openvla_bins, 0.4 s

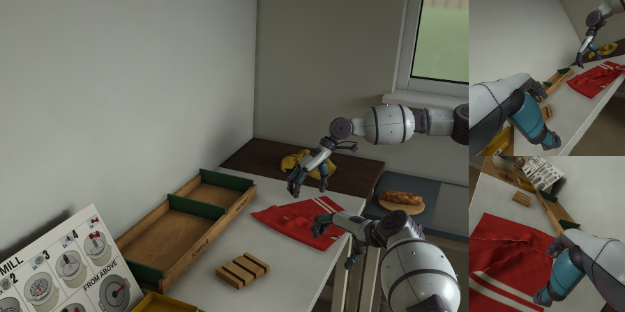R 273 125 1925, -6 92 39, -91 11 -40, 95, tips 21 0 153, 30 116 154, 6 116 154. L 272 247 1427, -28 69 67, 57 68 -46, 95, tips 21 -1 153, 30 -116 155, 6 -116 154. Base. Camera 1803, 1 -91 -41

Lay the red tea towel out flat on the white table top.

122 140 142 121 139 154 204 128 128 128 128 128 128 128 128 128 137 114 176 122 128 124 204 128 128 128 128 128 128 128 128 128 128 128 128
